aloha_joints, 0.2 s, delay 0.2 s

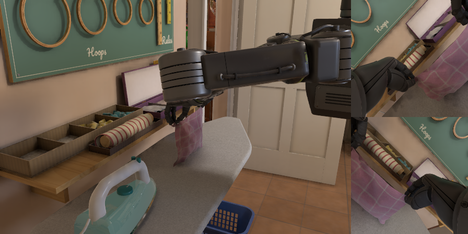R joints 84 45 -102 126 24 -72 89, 507 -100 1060, 25 3 -97, 96 12 26, 0, tips 14 38 102, 18 50 105, 4 48 104, -11 45 102, -23 47 92. L joints 84 43 -104 125 23 -72 91, 510 94 1051, 26 -3 -97, -96 12 -26, 0, tips 15 -37 103, 18 -48 105, 3 -48 105, -11 -42 102, -23 -44 92. Torso joints 833. Base. Camera 37 911 1366, 48 -82 -30, -87 -50 0
[1.470, 0.759, -1.807, 2.180, 0.393, -1.262, 1.591, 0.00, 0.015, -0.037, 0.103, 0.018, -0.048, 0.105, 0.003, -0.048, 0.105, -0.011, -0.042, 0.102, -0.023, -0.044, 0.092, 1.468, 0.793, -1.775, 2.205, 0.418, -1.262, 1.561, 0.00, 0.014, 0.038, 0.102, 0.018, 0.050, 0.105, 0.004, 0.048, 0.104, -0.011, 0.045, 0.102, -0.023, 0.047, 0.092, 0.833, 0.000, 0.000, 0.000]

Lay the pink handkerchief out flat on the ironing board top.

[1.404, 0.783, -1.838, 2.272, 0.254, -1.319, 1.649, 0.00, 0.014, -0.048, 0.098, 0.017, -0.038, 0.101, 0.003, -0.043, 0.103, -0.011, -0.043, 0.102, -0.023, -0.044, 0.092, 1.405, 0.813, -1.805, 2.290, 0.287, -1.312, 1.616, 0.00, 0.014, 0.047, 0.098, 0.017, 0.042, 0.102, 0.004, 0.046, 0.103, -0.011, 0.046, 0.102, -0.023, 0.047, 0.092, 0.833, 0.000, 0.000, 0.000]
